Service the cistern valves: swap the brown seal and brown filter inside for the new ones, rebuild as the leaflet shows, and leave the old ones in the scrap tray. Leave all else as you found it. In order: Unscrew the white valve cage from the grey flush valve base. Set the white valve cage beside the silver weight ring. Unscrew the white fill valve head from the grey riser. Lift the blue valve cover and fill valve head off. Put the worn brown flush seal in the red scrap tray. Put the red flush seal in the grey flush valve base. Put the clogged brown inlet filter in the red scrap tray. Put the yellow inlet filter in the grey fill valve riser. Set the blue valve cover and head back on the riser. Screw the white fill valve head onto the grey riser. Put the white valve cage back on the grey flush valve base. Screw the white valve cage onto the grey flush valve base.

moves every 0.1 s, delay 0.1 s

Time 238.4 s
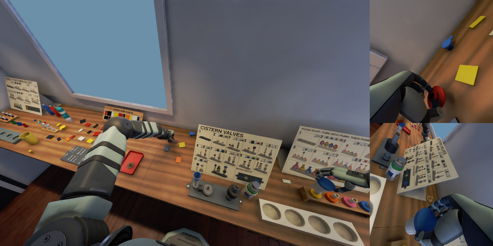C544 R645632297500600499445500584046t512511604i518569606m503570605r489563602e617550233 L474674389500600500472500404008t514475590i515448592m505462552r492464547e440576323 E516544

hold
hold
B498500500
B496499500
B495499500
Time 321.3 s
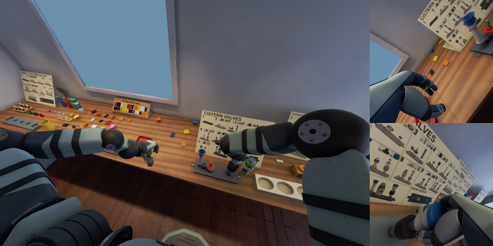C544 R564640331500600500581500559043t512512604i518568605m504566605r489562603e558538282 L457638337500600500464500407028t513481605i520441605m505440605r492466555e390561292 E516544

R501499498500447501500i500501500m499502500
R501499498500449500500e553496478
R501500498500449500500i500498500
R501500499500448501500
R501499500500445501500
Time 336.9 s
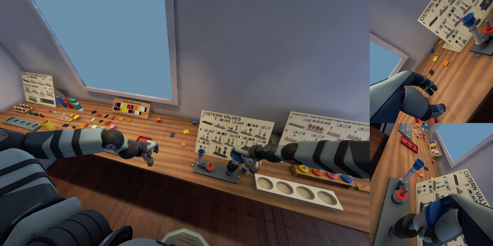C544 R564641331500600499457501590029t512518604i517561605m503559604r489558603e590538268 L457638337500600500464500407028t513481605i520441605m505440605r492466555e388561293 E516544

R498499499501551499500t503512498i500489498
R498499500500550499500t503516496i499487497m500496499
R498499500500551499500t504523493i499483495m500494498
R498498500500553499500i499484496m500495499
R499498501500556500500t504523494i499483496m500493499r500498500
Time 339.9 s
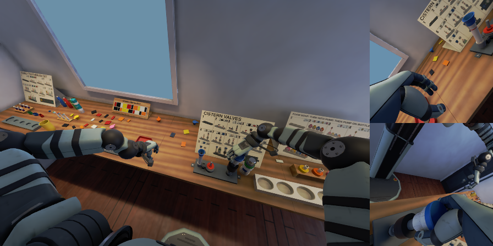C544 R564641331500600500404501473040t512512605i518565605m503566606r489566603e583555281 L457638337500600500464500407028t513481605i520441605m505440605r492466555e389561292 E516544

Rt500502499i500499500m500499499r500494500
Rt502521495i500491498m500496498
Rt504538487i499482495m500492497
Rt505542481i499477492m500489496
R499498498500507500500t504536484
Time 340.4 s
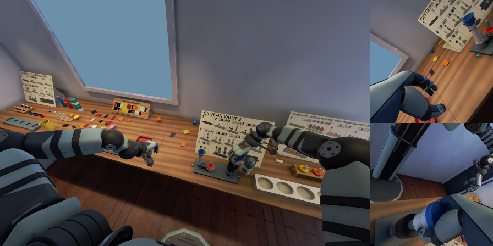C544 R564642331500600500405500470029t513519603i518561605m503560604r489559602e583556281 L457638337500600500464500407028t513481605i520441605m505440605r492466555e389561292 E516544

R498498499500528500500t504533487i500478493m501490497r500497500
R498498499500547500500t503525492i500483496m501493499
R498497499501556500500t502522494i499486497m501494499e519471475
R498498499501558499500t502519495i498488497m500495499
R497498499500559499500t502515497i499490498m500496499
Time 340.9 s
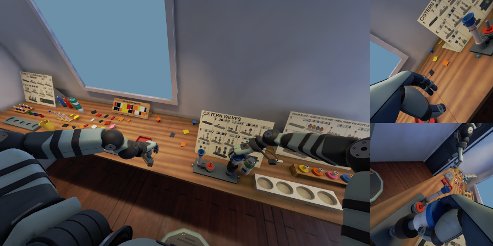C544 R564641331499600500403499526028t512519604i519561605m503559605r489556602e588547275 L457638337499600500464500407028t513481605i520441605m505440605r492466555e388561292 E516544

R497498499500559500500t502512498i499491499m500497500
R498498500500558500500i500492499m500497499
R498498499500557499500t502514497i499490498e483485503
R498498499500555499500t503517497i499489498
R498498499500552499500t503518496i499488497m501496499
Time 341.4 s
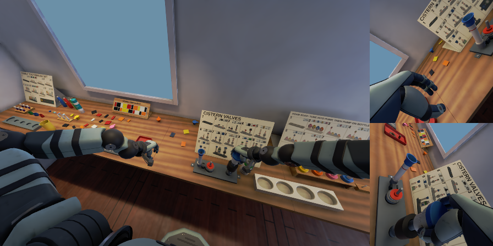C544 R564641331500600500474500597030t512518604i518561605m503559605r489556602e588536269 L457638337500600500464500407028t513481605i520441605m505440605r492466555e388561293 E516544

R499498499500550500500t504519496i500487497m501495499
R499498500500550500500
R499498500500553499500t504519495
R500498500500556499500
R500498500501549500500t501509498i499494499m500497499
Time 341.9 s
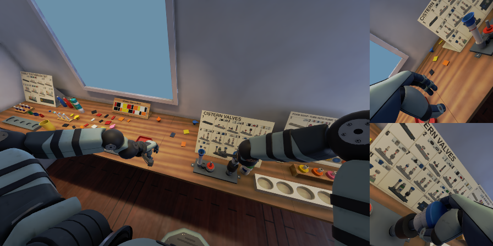C544 R564641331500600500561500579029t512519604i518561605m503560605r489556602e566536280 L457638337500600500464500407028t513481605i520441605m505440605r492466555e389561293 E516544

R500497499501534500500t500499500i499500500m499500500
R500498499500519500500i500501500m500501500r500501500
R500498499500508500500t501499500
Ri500501500m501501500r500502500
R500499499t500499500i500501500m500501500r500503500
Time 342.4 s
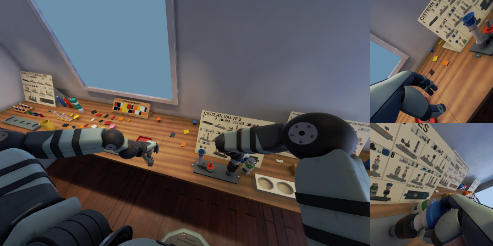C544 R564641331500600500593500537033t511517604i518563605m503561605r489556602e556541284 L457638337500600500464500407028t513481605i520441605m505440605r492466555e389561292 E516544

R500499499500486500500t500495500i500505500m500506500r500506500
R501500499500463500500t501492501i500507500m500509500r500510500
R502499498500449500500t501494501i500508500m500508500r500511500
R502499497500446500500i500503500m500503500e546486480
R501499498500447500500
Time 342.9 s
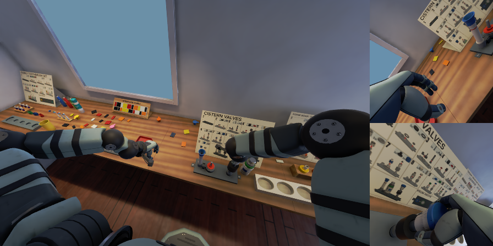C544 R564641331500600500569500573047t512510604i518570605m503570605r489566602e564536280 L457638337500600500464500407028t513481605i520441605m505440605r492466555e390561292 E516544

R501500499500449501500i500498500
R501499500500449501500
R501499499500446501500
R500499499501443501500
R501499499501442501500
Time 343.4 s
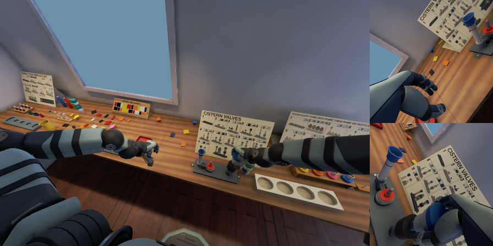C544 R563641331501600499481501598048t512509605i518570605m503570605r489570602e587536269 L457638337500600500464500407028t513481605i520441605m505440605r492466555e389561292 E516544

R501500499501442501500
R501500499500442500500
R500500499500442500500
R500499499500442500500
R500499499499446500500i500498500m500498500r500498500
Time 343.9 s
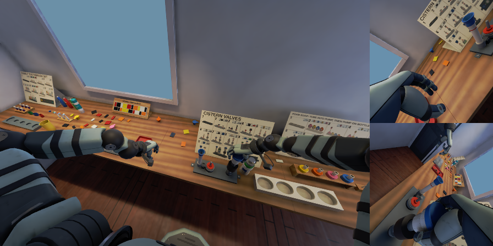C544 R563641332500600500405500533048t513509605i518570605m503570605r489570602e589545274 L457638337500600500464500407028t513481605i520441605m505440605r492466555e389561293 E516544

R500499498499460500500i500494500m500494500r500494500
R501500497500475500500i500495500m500491500r500495500
R501500496500489500500i500495500m500495500r500495500
Ri500495500m500495500r500494500
Rt500505500i500497500m500499500
